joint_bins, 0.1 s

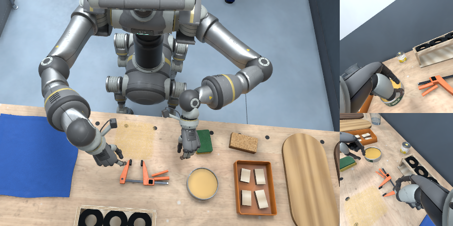R joints 126 17 -72 56 -85 95 -157, 743 -38 199, -50 8 -86, 80 43 -42, 0, tips 27 65 79, 24 92 102, 4 34 53, -8 31 50, -19 32 46. L joints 122 53 -85 115 49 -77 90, 722 181 141, 26 -18 -95, -92 -36 -18, 6, tips 13 -27 105, 13 -53 106, 5 -37 61, -8 -34 54, -18 -33 49. Torso joints 144. Camera 989 97 1077, -41 4 -91, -6 100 7

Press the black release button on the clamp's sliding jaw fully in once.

128 128 128 129 128 128 128 0 128 128 128 128 128 128 128 128 128 128 128 128 128 128 128 129 132 130 131 131 127 126 17 128 128 128 128 128 128 128 128 128 128 128 128 128 128 128 128
